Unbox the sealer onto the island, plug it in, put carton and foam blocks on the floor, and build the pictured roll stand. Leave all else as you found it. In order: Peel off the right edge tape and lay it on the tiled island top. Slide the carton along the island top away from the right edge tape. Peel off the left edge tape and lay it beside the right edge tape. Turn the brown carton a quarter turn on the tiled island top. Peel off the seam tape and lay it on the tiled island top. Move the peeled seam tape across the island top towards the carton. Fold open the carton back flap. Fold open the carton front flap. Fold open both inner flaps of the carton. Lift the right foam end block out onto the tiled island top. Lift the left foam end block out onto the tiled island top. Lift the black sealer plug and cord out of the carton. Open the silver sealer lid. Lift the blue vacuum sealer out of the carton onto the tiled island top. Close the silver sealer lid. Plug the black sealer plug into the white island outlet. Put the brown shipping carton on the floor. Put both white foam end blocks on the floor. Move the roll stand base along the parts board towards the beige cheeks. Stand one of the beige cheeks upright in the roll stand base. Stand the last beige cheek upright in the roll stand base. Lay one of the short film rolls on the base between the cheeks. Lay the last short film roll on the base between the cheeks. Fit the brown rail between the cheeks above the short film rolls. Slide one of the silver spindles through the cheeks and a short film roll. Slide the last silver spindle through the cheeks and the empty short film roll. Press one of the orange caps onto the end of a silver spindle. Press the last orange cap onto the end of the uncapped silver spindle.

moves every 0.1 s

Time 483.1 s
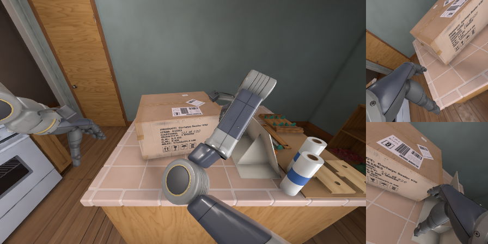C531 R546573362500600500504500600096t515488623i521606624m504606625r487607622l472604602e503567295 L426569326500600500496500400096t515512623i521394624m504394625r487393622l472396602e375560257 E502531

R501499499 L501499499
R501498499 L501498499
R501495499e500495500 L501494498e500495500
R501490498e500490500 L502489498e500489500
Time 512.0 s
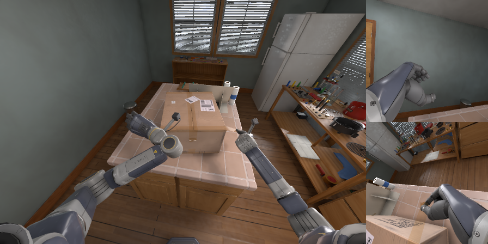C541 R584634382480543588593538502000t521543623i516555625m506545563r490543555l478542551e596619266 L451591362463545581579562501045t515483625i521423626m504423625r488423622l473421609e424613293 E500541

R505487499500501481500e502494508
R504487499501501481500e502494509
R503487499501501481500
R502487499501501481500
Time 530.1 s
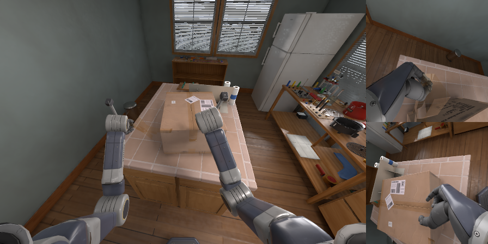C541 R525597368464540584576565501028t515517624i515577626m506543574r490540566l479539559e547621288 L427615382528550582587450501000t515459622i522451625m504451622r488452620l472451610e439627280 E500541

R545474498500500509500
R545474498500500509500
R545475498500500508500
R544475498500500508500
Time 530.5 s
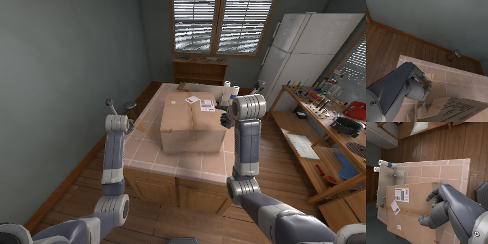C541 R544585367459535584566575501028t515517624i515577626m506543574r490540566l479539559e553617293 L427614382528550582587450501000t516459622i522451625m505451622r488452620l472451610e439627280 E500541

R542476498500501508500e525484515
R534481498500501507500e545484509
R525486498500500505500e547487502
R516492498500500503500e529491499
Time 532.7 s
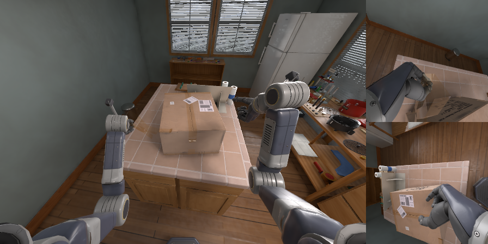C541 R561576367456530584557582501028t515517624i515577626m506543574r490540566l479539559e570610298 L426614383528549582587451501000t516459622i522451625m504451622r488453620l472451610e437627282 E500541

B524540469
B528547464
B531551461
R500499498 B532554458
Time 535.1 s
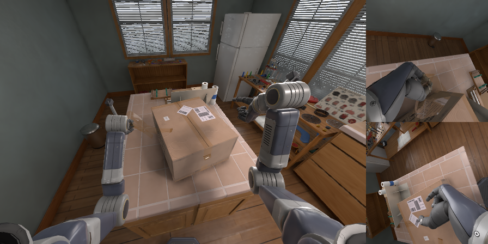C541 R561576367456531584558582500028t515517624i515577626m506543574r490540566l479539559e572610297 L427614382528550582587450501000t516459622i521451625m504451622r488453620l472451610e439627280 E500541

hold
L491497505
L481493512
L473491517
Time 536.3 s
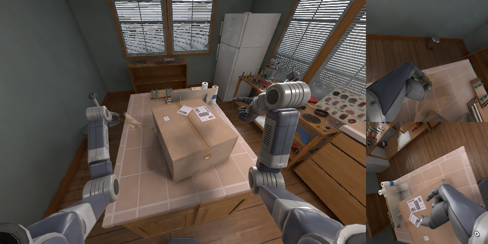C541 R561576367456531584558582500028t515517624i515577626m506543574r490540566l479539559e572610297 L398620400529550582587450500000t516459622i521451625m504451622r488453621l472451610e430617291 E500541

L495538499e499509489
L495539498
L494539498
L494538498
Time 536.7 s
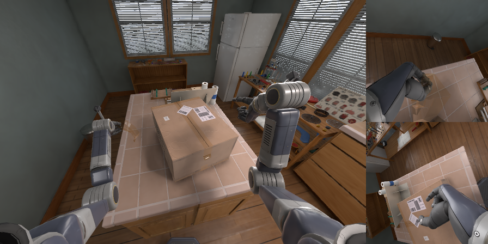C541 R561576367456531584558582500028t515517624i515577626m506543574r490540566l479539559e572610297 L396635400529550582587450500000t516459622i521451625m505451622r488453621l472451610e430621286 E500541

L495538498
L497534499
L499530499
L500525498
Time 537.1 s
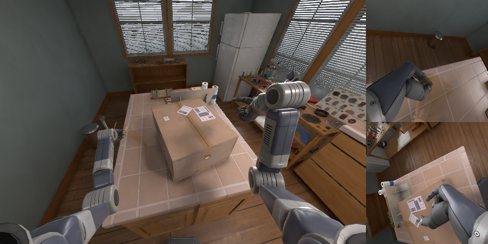C541 R561576367456531584558582500028t515517624i515577626m506543574r490540566l479539559e572610297 L394652400529550582587450500000t516459622i521451625m505451622r488453621l472451610e430622284 E500541

L501522498
L502520499
L502520499
L502521499m500513491
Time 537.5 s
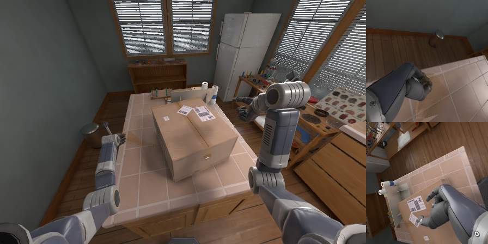C541 R561576367456531584558582500028t515517624i515577626m506543574r490540566l479539559e572610297 L394663400529550582587450500000t516459622i521451625m505451622r488453621l472451610e431622284 E500541

L503521498
L503520498
L502520499
L502517499
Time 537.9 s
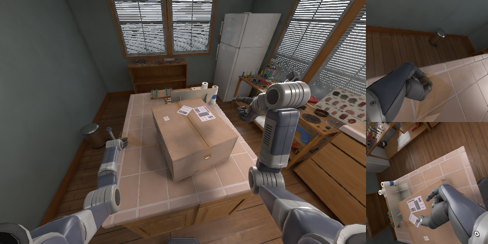C541 R561576367456531584558582500028t515517624i515577626m506543574r490540566l479539559e572610297 L395673400529550582587450500000t516459622i521451625m505451622r488453621l472451610e431622285 E500541

L502514498
L501508498
hold
hold
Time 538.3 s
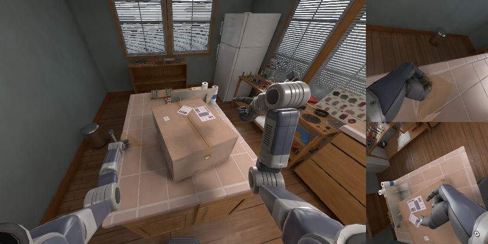C541 R561576367456531584558582500028t515517624i515577626m506543574r490540566l479539559e572610297 L395677400529550582587450500000t516459622i521451625m505451622r488453621l472451610e431621286 E500541

hold
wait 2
L501498499
hold
hold
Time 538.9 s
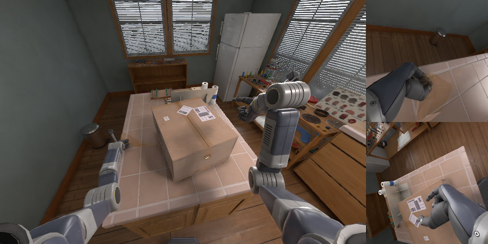C541 R561576367456531584558582500028t515517624i515577626m506543574r490540566l479539559e572610297 L396677400528550582587450500000t516459622i521451625m505451622r488453621l472451610e431621286 E500541

hold
L505500498
L510501498
L512501498r501506497
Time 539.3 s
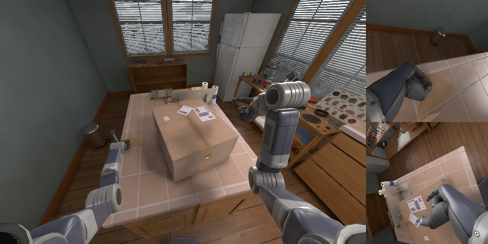C541 R561576367456531584558582500028t515517624i515577626m506543574r490540566l479539559e572610297 L398678400529550582587450500000t516459622i521451625m505451622r488453621l472451610e432622286 E500541

L511501499t502470484i496528484m500510494r501504498
Lt500489496i499510496m500503498r500501499
L502499499t500501500i500499500m500499500r500499500l500499500
Lt500502500i500498500m501498500r500498500l500497500
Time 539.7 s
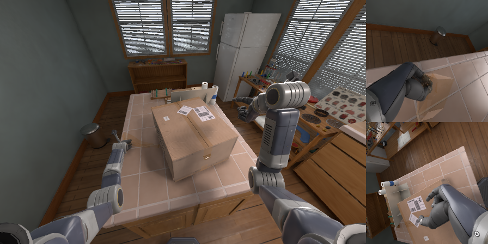C541 R561576367456531584558582500028t515517624i515577626m506543574r490540566l479539559e572610297 L401678400528550582587450500000t516461622i522449626m505449623r488452621l472450610e434622285 E500541

Lt500503500i500498500m500497500r500497500l500496500
Lt500504500i500497500m501496500r500496500l500495500
Lt499514501i499482500m500487501r500485501l500481500
Lt499518502i499478500m500481502r500481501l499481500
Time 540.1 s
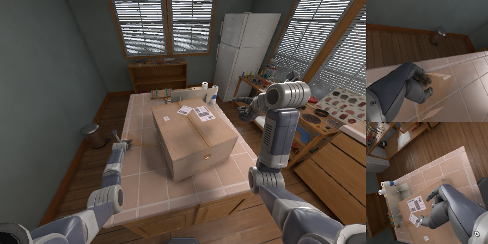C541 R561576367456531584558582500028t515517624i515577626m506543574r490540566l479539559e572610297 L401678400528550582587450500017t516471623i521437626m505440623r488441621l472436610e434622285 E500541

Lt499513501m499483502l500486500
Lt500506501i500493499r500488500l501491499
Ll500493500
Ll500493499
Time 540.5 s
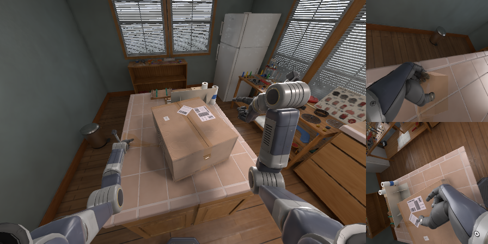C541 R561576367456531584558582500028t515517624i515577626m506543574r490540566l479539559e572610297 L401678400528550582587450500039t515480624i521426625m505426625r488426622l473425609e433622285 E500541

Lt500501500
Ll499495500
hold
Ll498496500
hold
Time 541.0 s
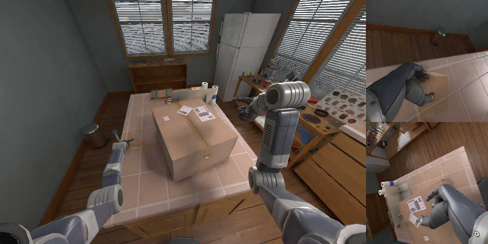C541 R561576367456531584558582500028t515517624i515577626m506543574r490540566l479539559e572610297 L401678400528550582587450500040t515481624i521426625m504426625r488425622l474423609e433622285 E500541

hold
Ll497497500
hold
L500500497
L500500491l497497500
L500500484l497497500
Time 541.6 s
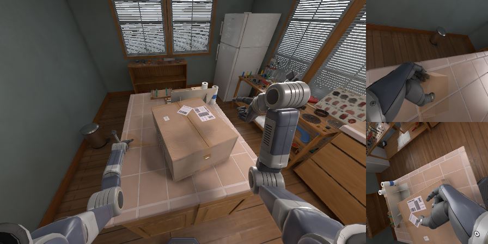C541 R561576367456531584558582500028t515517624i515577626m506543574r490540566l479539559e572610297 L401677398528550582587450500040t515481624i521426625m504426625r488425622l473422609e434623284 E500541

L500499476l497498500
L500498471e502515472
L500497469l497499500
L501494470l498500500
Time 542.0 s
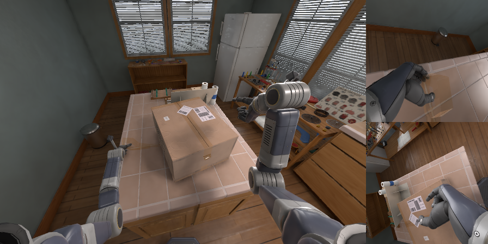C541 R561576367456531584558582501028t515517624i515577626m506543574r490540566l479539559e572610297 L401677386528550582587450500040t515481624i521426625m504426625r488425622l470421609e436630272 E500541

L500482472l500501500
L500470474l502502500
L500460477l502502500
L501455479
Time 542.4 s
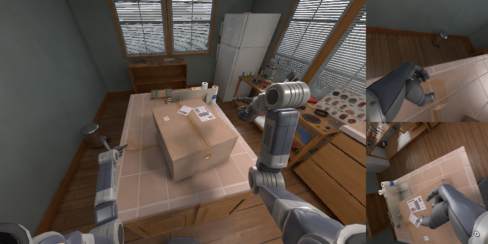C541 R561576367456531584558582500028t515517624i515577626m506543574r490540566l479539559e572610297 L401663376528550582587450500040t515481624i521426625m504426625r488425622l472423609e439634261 E500541

L501454481
L500456482
L500464485
L500473489
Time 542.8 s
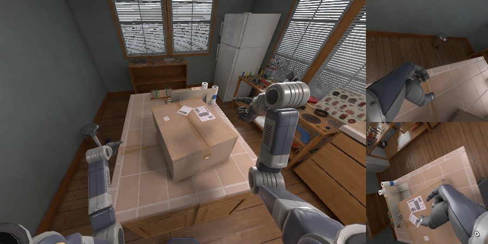C541 R561576367456531584558582500028t515517624i515577626m506543574r490540566l479539559e572610297 L401646369528550582587450500040t515481624i521426625m504426625r488425622l472423609e440635259 E500541

L500484494
hold
hold
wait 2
B500499500
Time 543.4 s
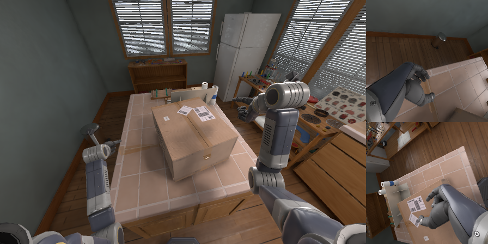C541 R561576367456531584558582500028t515517624i515577626m506543574r490540566l479539559e572610297 L401643368529550582587450500040t515481624i521426625m504426625r488425622l472423609e440635259 E500541

B502491502
B504477505
B507463508
L508497500 B509455510
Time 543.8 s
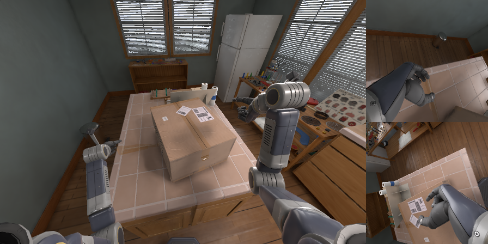C541 R562575367456531584558581501028t515517624i515577626m506543574r490540566l479539559e576610298 L402644368529549582586449500040t515481624i521426625m504426625r488425622l472423609e443635260 E500541

B509454510
B508459509
B505471507
B502487503
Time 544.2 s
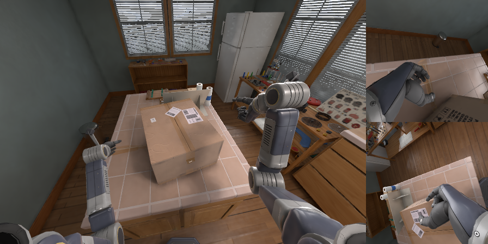C541 R561577367456530584557582500028t515517624i515577626m506543574r490540566l479539559e568610296 L399643367528550582587451500040t515481624i521426625m504426625r488425622l472423609e436635258 E500541

hold
hold
hold
hold
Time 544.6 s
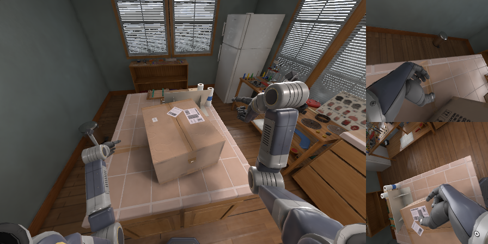C541 R561575367456531584558581501028t515517624i515577626m506543574r490540566l479539559e574610298 L401644368529549582586450500040t515481624i521426625m504426625r488425622l472423609e442635259 E500541

hold
hold
hold
hold
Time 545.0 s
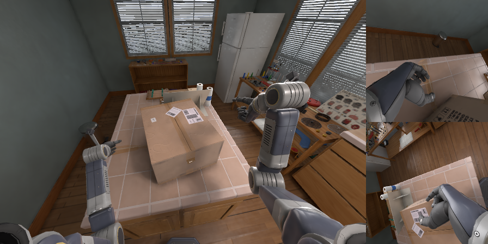C541 R561576367456531584557582500028t515517624i515577626m506543574r490540566l479539559e571610297 L400643368528550582587450500040t515481624i521426625m504426625r488425622l472423609e439635259 E500541

hold
hold
Lt509495501i500492501m499497501
Lt536477495i501475499m499486503r499491501l499498500
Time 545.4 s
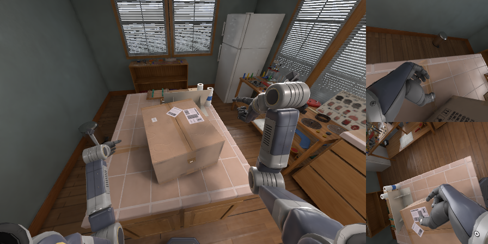C541 R561576367456531584558582500028t515517624i515577626m506543574r490540566l479539559e572610297 L401643368529550582587450500040t517480625i521424625m504426625r488425622l472423609e440635259 E500541

Lt550457481i504452488m500451498r498469500l497490499
L501499499t540441464i505447476m500433483r497453492l492472491
Lt505438456i504463477m501449481r496450480l491466484
Lt488458468i502482485m501472480l492469480
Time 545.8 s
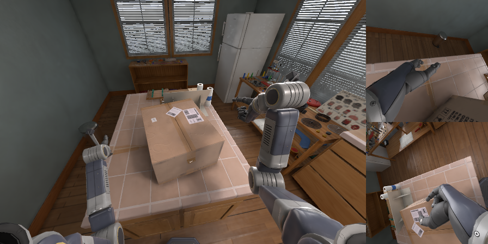C541 R561576367456531584558582500028t515517624i515577626m506543574r490540566l479539559e572610297 L401643368528550582587450500040t572417589i526365605m504359614r484376614l465396601e440635259 E500541

Lt484480485i501492492m500488489r499483488
Lt492494497m500494493r499490491l498492492
Lt497498499
Rt509505501i500508500m500500504 Lt498499500i500499499m500498497l499498497
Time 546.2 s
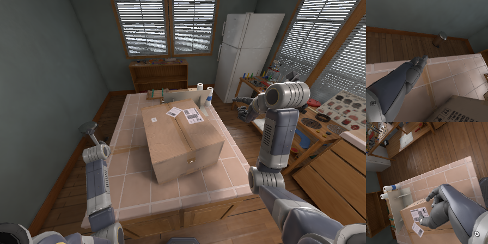C541 R561576367456531584558582500028t515517624i515577626m506543574r490540566l479539559e572610297 L401643368529550582587450500029t556397575i527357597m504349605r482356599l460377586e440635259 E500541

Rt537523495i502526497m499505524r500498510l500499503 Lm500497496
Rt551545481i505547487m497543549r497519543l498504523 Lm500497497l500499498
Rt540561464i509551476m495596531r493568550l490534544 Lt500500499m500497497l500499499
Rt504564456i509536477m499599499r493599518l484572529 Ll500498498
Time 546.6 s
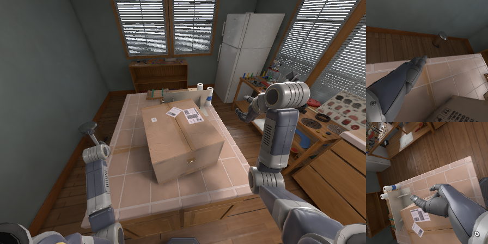C541 R561576367456531584558582500033t570560606i520625613m501590626r487563613l478545588e572610297 L401643368529550582587450500030t555396575i527357597m504347603r482355598l460378587e440635259 E500541

Rt487543468i507517485m503562476r496580486l483573502 Lm500498497
Rt484521485i503507493r499538479 Ll500498498
Rt492506497m501506494 Lm500498498
R500500499t496502500r500504496l499507493 Lm500499498
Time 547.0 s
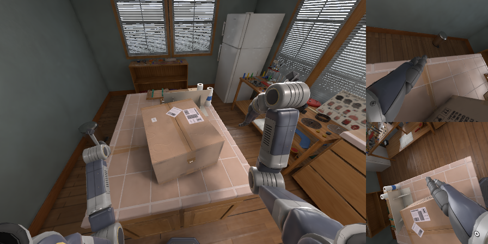C541 R561576367456531584558582500030t557603575i527644597m504653602r482643599l461618591e572610297 L401643368529550582587450500030t555396574i527357597m504347603r482355598l460376585e440635259 E500541

R498504502503495499500i500501499 L507495498502502500500m500498497
R496509506506490498500t499501499i500501498 L517489496504506500500m500501500
R495515509508485498500 L527482493506509499500
R494519512510480497500l500501499 L534477492508511499500m500501501
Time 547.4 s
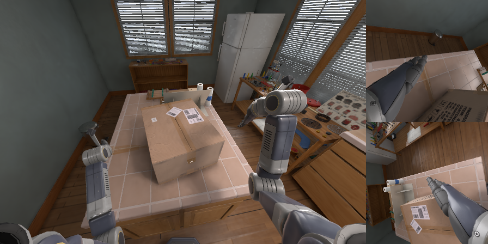C541 R559580370445526579558580515029t556604574i526643598m504653602r483645597l460622586e572615292 L408639366535545582586450491030t555396574i527357597m504347602r482355598l460376585e442636255 E500541

R492520514512478497500i500501498 L538475492509513499500
R492520514512479497500 L539475492510513499500
R491521515512479497500 L539475492510513499500
R490521516512478497500 L539475492509513499500
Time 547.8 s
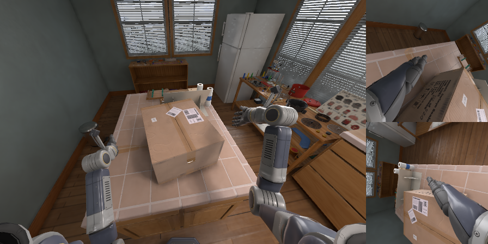C541 R555588375425517563553573544028t556604574i526641600m504653602r483645597l460623585e571622283 L423629364549534580582451470030t555396574i527357597m504347602r482355598l460376585e444637249 E500541

R490520516512478497500 L539475492509513499500
R490520516512479496500i501502497 L539475493510514499500
R490520516512479496500 L538476493509514499500
R490519516512478497500 L537476493509513499500
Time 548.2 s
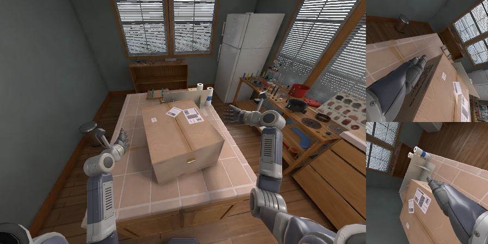C541 R549598383407512534534558574028t556604574i527641600m504653602r483645597l460623585e572623283 L444616360567521571571457445030t555396574i527357597m504347602r482355598l460376585e446637245 E500541

R489519516512478497500 L531479493508510499500
R488519516512479496500 L524484495506508499500
R489516513511482497500 L513491497504505499500
R491512510508485497500 L503496498
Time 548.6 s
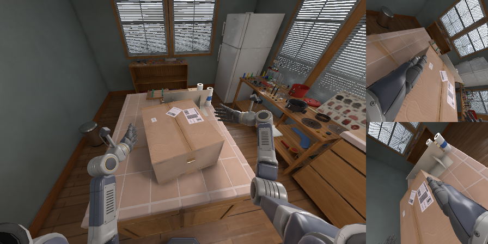C541 R544607389401513505510542590028t556604574i527641600m504653602r483645597l460623585e573616290 L455609358576514563563462433030t555396574i527357597m504347602r482355598l460376585e446637243 E500541

R495506506505491498500
R498501501
hold
L500500498
